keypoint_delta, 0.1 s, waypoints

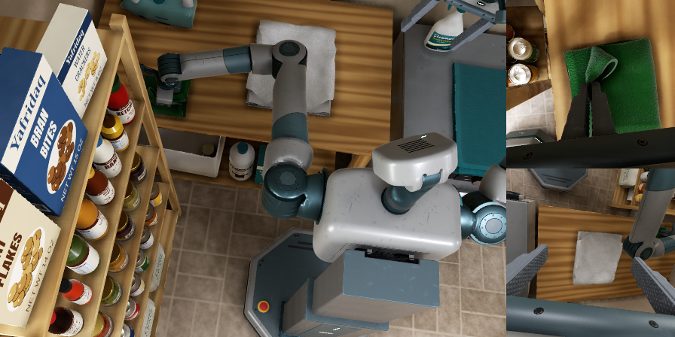R 461 948 714, -31 95 4, -94 -31 12, 128. L -232 1494 826, -23 96 13, 5 -12 99, 5. Camera 2403, 5 93 36, 100 -5 0

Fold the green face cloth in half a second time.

R499499500503500500502503499 L502515475498496513499497523
